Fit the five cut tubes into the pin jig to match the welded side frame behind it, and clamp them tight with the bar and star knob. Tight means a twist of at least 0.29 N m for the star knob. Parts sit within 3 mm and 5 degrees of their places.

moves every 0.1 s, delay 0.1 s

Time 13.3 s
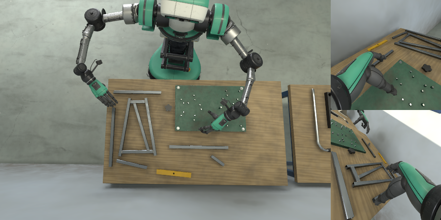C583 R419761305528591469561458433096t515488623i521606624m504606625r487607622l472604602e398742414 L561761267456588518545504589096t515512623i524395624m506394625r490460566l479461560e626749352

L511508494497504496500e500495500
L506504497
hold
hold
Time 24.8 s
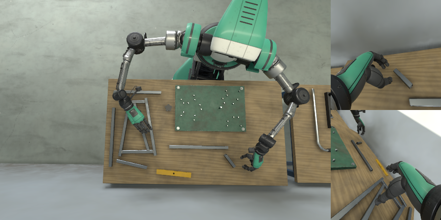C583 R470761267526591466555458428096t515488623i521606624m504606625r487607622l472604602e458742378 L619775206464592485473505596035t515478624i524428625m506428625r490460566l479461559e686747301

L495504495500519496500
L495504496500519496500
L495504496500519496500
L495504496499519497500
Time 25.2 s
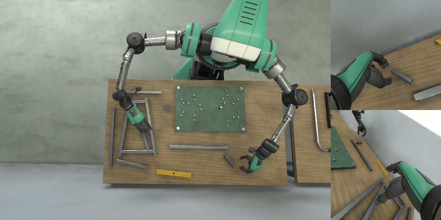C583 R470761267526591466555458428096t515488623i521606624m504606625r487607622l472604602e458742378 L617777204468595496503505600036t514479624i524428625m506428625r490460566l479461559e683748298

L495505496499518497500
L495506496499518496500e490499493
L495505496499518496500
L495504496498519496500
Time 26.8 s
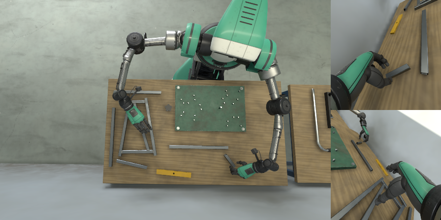C583 R470761267526591466555458428096t515488623i521606624m504606625r487607622l472604602e458742378 L611786199488599508580505560036t514479624i524428625m506428625r490460566l479461559e661749287

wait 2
L501508500
L501516499499500501500
L501520499
L501517500
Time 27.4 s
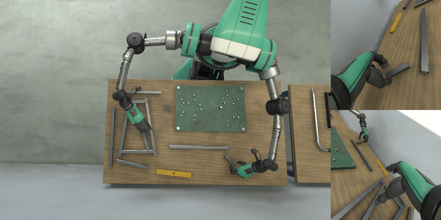C583 R470761267526591466555458428096t515488623i521606624m504606625r487607622l472604602e458742378 L611790199488599508580505560036t514479624i524428625m506428625r490460566l479461559e661752288

L500514500
L500511500
L500506500
hold
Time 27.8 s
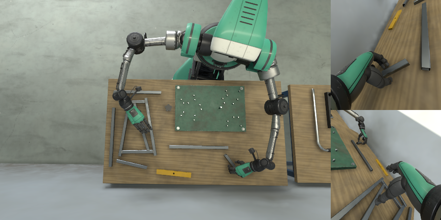C583 R470761267526591466555458428096t515488623i521606624m504606625r487607622l472604602e458742378 L611796199487599508580506560036t514479624i524428625m506428625r490460566l479461559e661753288

hold
hold
Lt501501500
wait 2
Lt501495500i500506500m500506500
Lt500489500i500512500m500511500
Li500513500m500512500
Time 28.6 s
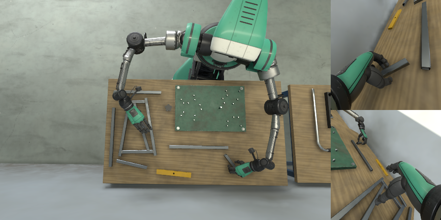C583 R470761267526591466555458428096t515488623i521606624m504606625r487607622l472604602e458742378 L611796199488599508580505560035t515478624i524428625m506429625r490460566l479461559e661754288

Lt500490500i500506500m500506500
Lt500501500
Lt502485495i498508497m500507497r500500499l500500499
Lt503472488i497516494m499514493r500500497l500500497
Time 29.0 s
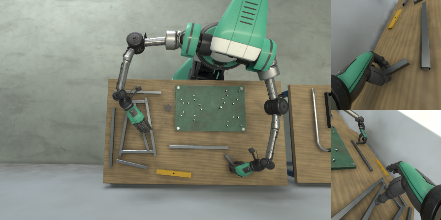C583 R470761267526591466555458428096t515488623i521606624m504606625r487607622l472604602e458742378 L611796199488599508580505560018t515470625i524438626m506438626r490460566l479461559e661754288

Lt504466484i497519492m499516491
Lt504468485i497518493r500500497l501500497
Lt504468485i496519492m499517492r500500497l501499498
Lt504468486i496518493m498516492l501499498
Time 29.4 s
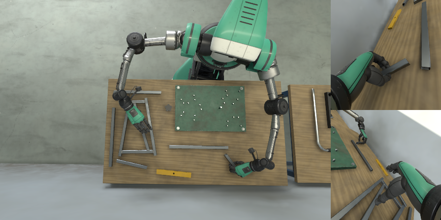C583 R470761267526591466555458428096t515488623i521606624m504606625r487607622l472604602e458742378 L611796199488599508580506560014t515468623i524439625m507439625r490460562l479460556e661754288

Lt504470487m498516493r500500497l500500498
Lt504471488i498517494m499515493r500500497l500500498
Lt504473489i498516494m500514494l500500498
Rr500498500 Lr500499497l500499498
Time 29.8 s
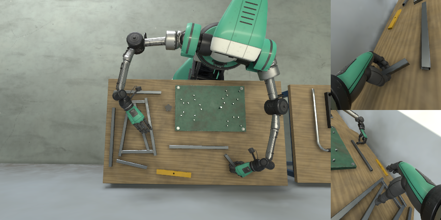C583 R470761267526591466555458428096t515488623i521606624m504606625r487607622l472604602e458742378 L611796199487599508580506560014t515468624i524439625m506439625r490460559l479460553e661754288

Ri501500500m501500500r500480501l501492504 Ll500499498
Ri502500500m502500500r501448487l503463506
Rr502437457l507439486
Ri502500500r502456447l506444457 Lr499499499l500499499
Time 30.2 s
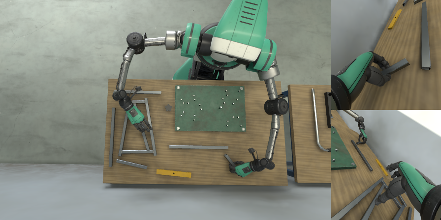C583 R470761267526591466555458428096t515488623i523606624m506606625r488556609l473567608e458742378 L611796199487599508580506560014t515468624i524439625m506439625r490459557l478459551e661754288

Rr502484459l505472452
Rr501498486l501496471
Rr500500498l500501493 Lr500498499
Rt500502501i500494501m500497500r500501497l500500497 L500498500t503474490m500513494
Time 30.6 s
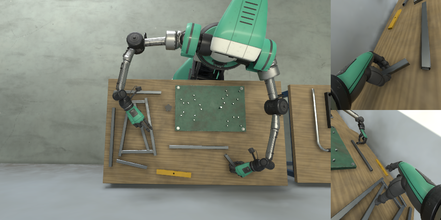C583 R470761267526591466555458428096t515488623i524605624m506606625r490539570l479539562e458742378 L611796199487599508580506560014t515468624i524439625m506439625r490458556l478458551e661754288

Rt500508501i500489501m500492500r500501496l500500498 L500487500t503476491i497514495m500512494
Rt500511501i500486501m500488500 L500473501t502477491e503487499
Rt500512501i500488500m500488500 L500458501t502478492i497513496m499511495e503480498
Rt500512500i500489500m500488500 L499449502i498512496e500477497
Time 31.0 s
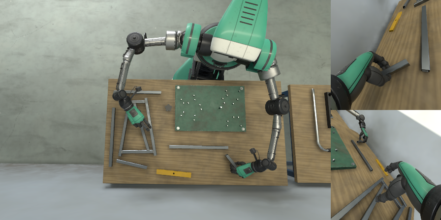C583 R470761267526591466555458428083t515497624i524593626m506597625r490540566l479539560e458742378 L611789199488599507580506560015t515469624i524439625m507439625r490457555l478458550e661752288

Rt500512500i500489500m500488500 L492446504503498502500e495477496
Rt500512500i500489500m500488500 L483449507506496503500e491477496
Rt500512500i500495500m500489500 L472463512510493505500
R502498500t500504500i500496500m501495500 L464477516513491506500
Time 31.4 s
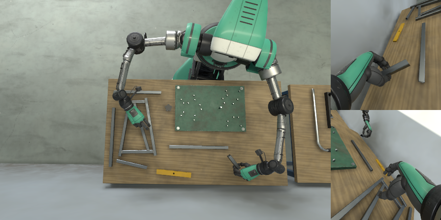C583 R470761267526591466555458428055t515511624i524579626m506582625r490540566l479539560e458742378 L607769201484598512577505563015t514469624i524440626m507439625r490457555l478458550e660743286

R510494500497501502500t500503500i500498500m501496500 L459488518515490507500
R520487499494502504500t500499500i500499500m500499500 L458491518515489508500
R531481499491503506500t500507499i500496499m500496499r500500499l500500499 L458493518516489508500
R539476498489503507500t500501500i500499500m500499500r499500500l501500500 L459493518516489508500
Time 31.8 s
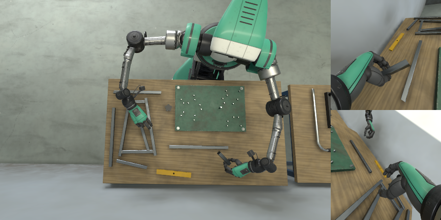C583 R475758266522590461555456429047t515515625i524577626m506577625r490540566l479539560e458741380 L590764208471592528567499574015t514469624i524440626m507439625r490457555l478458550e656741285

R545473498488503507500t500505500i500497500m500497500r500500499 L458493519515489508500e491501497
R546472498487503508500t500499500i500501500m500501500r500500501 L459494519515489507500
R548472497487503508500i500501500 L458493519515489507500
R548472497486503508500m500501500 L458494518515489508500
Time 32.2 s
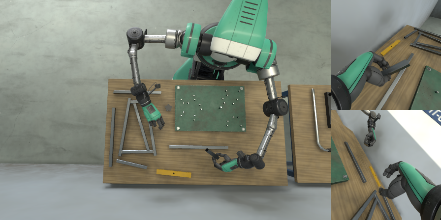C583 R494746264508583444558450435043t515518624i524575625m506576625r490540566l479539560e458739384 L570761217455579542554487583015t514469624i524440626m507439625r490457555l478458550e651743284

R548473497487503508500 L458494518515489508500t504478492
R548474498487503508500 L459494519515489508500
R547475497487504508500 L459493520515489507500e490502499
R546476495487504508500 L460494519515489507500e490501499
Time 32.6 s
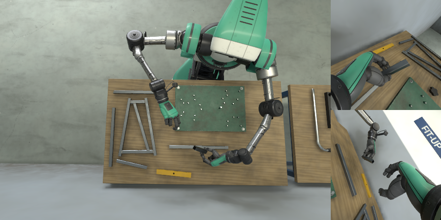C583 R513735262496571430560446441044t515517624i524576625m506576625r490540566l479539560e458739377 L552758225441564549543474587015t515469624i524440626m507440625r490457555l478458550e647745284

R542483485487504508500 L461494518514489507500
R535494475488503507500e509506454 L465495516513490507500
R521509468493502505500e508508463 L472496512510492505500
R506517467 L480497509507495504500
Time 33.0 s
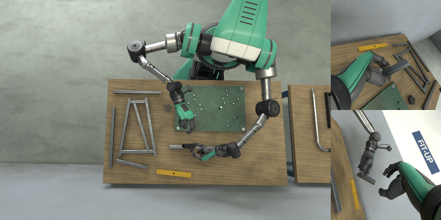C583 R526731253487559421563443447044t515517624i524576625m506576625r490540567l479539560e461742361 L538755231429550550534463586015t515469624i524440626m507440625r490457555l478458550e642746284

R497519473499500501500 L490498505504497502500
R496514481 L496499503
R498508491499500500500
hold
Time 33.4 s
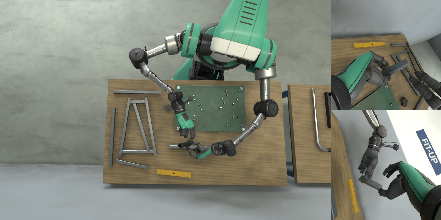C583 R525737245486559420563443447044t515517624i524576625m506576625r490540567l479539560e463745356 L535755232427547549532460586015t515469624i524440626m507440625r490457555l478458550e641746284

hold
hold
hold
R498504498499503499500
R496507497498506499500
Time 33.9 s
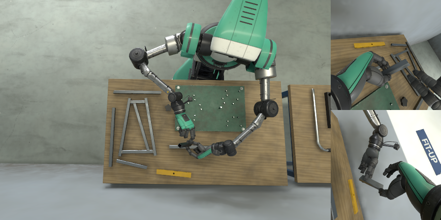C583 R525737245486558420563443448044t515517624i524576625m506576625r490540567l479539560e463745356 L535755232427547549533460586015t515469624i524440626m507440625r490457555l478458550e641746284

R496510495498506498500
R496510493499505499500
R497509491
R498507491
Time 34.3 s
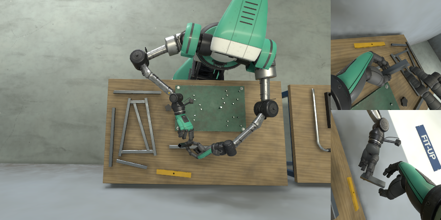C583 R524741243482557420558441444044t515517624i524576625m506576625r490540566l479539560e463748355 L535755232427547549532460586015t515469624i524440626m507440625r490457555l478458550e641746284

R498506491
R498506492
hold
R500501499
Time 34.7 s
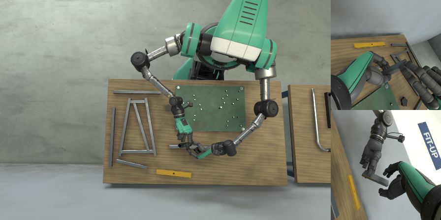C583 R523744239481557420558441444044t515517624i524576625m506576625r490540567l479539560e464750353 L535755232427547549532460586015t515469624i524440626m507440625r490457555l478458550e641746284

hold
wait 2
Lt503477492i498513495m499510496
Rt500503500i500497500m500498500
Rt500508500i500492500m500492500
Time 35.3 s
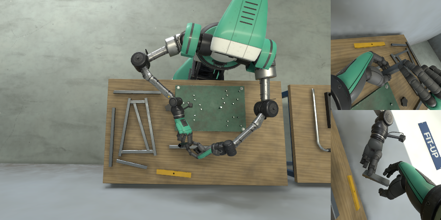C583 R523744239481557420558441444044t515517624i524576625m506576625r490540567l479539560e464750353 L535755232427547549533460586015t515469624i524440626m506439625r490457555l478458550e641746284

Rt500512500i500488500m500488500
Rt500511500i500488500m500488500
Rt500510500i500489500
Rt500507500i500494500m500503500
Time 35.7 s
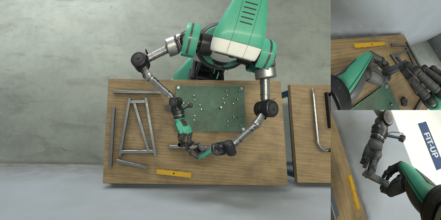C583 R523744239481557420558441444021t515529624i524564626m506565626r490540567l479539560e464750353 L535755232427547549533460586015t515469624i525440626m506440625r490457555l478458550e641746284

Rt500502501i500500499
Rt500503500
Rt500505498i499494498m500493498r500500499l500500499
Rr500500497l500500498 L501499500
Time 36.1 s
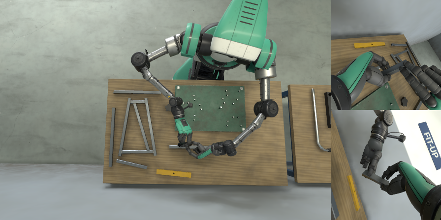C583 R523744239481557420558441444015t515535624i524562625m506568625r490540566l479539560e464750353 L535755232427547549532460586015t515469624i525440626m506440625r490457555l478458550e641746284

hold
Rr500500497l500500498
Rr500501498l500501498 Lt503478492m499508496
Rr500501498
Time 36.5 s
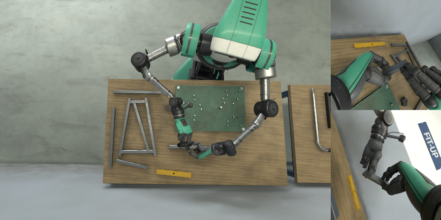C583 R523744239481557420558441444006t516538623i523557624m507561624r490540563l479539557e464750353 L535755232427547549532460586015t515469624i525440626m506440625r490457555l478458550e641746284

hold
Rm500499500l500500499 Lt503477492i497513495m500509497
Rr500500499 Lt503476491i497514495
hold
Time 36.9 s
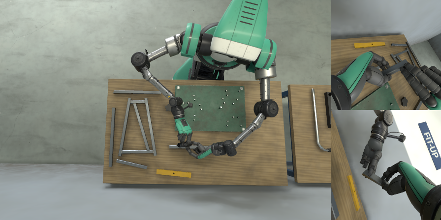C583 R523744239481557420558441444006t516538622i523557624m506561624r490541562l478540556e464750353 L535755232427547549532460586015t516469624i524439626m506440625r490457555l478458550e641746284

Lt501487496i499507497m500505498
Lt500501500i501500500m499500500
Li500499500m499499500
Lt500502500i500499500m500498500
